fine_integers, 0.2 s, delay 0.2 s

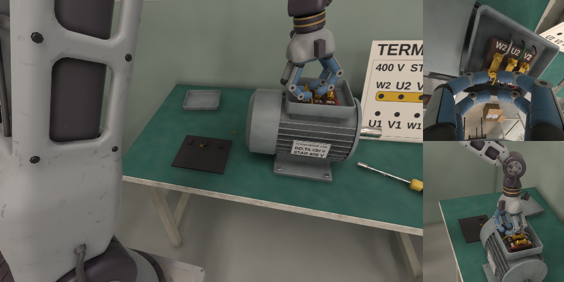R 789 -306 233, -6 -22 -97, 39 -90 19, 12, tips 19 -14 130, 18 14 131, -18 14 130, -18 -14 131. Base. Camera 275 -214 535, 70 23 -68, 25 -96 -7
78912,-30632,23332,28713,5664,-1477,1227,1854,-1425,13037,1842,1403,13088,-1842,1369,13037,-1842,-1355,13061,0,0,0

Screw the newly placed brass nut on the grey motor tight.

79719,-31557,23298,25420,15345,-934,1218,1855,-1420,13037,1842,1395,13095,-1842,1300,13028,-1842,-1360,13054,10,1,0
